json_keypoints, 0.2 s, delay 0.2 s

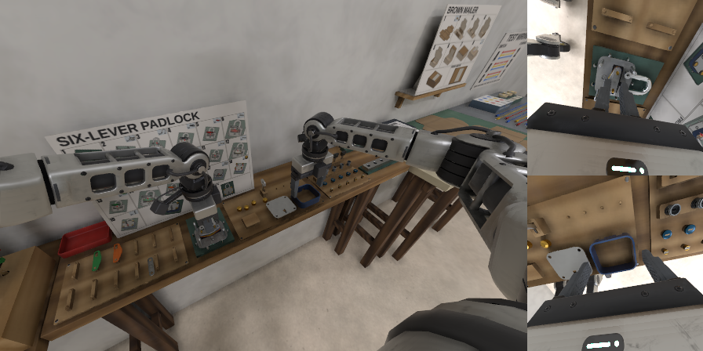R 476 -356 55, 0 0 -100, 6 -100 0, 91. L 471 -38 50, 0 0 -100, 100 6 0, 17. Base. Camera 117 -36 488, 70 -32 -64, -42 -91 0
{"right": {"points": [475.3, -355.2, 174.6, 472.5, -300.0, 54.4, 478.9, -411.0, 54.7]}, "left": {"points": [471.1, -37.8, 169.8, 489.5, -36.5, 49.8, 452.9, -38.6, 49.8]}, "base": [0.0, 0.0, 0.000]}

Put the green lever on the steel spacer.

{"right": {"points": [475.3, -354.9, 174.6, 472.5, -299.7, 54.4, 478.9, -410.7, 54.7]}, "left": {"points": [479.8, 26.1, 191.9, 498.1, 27.3, 71.9, 461.5, 25.2, 71.9]}}
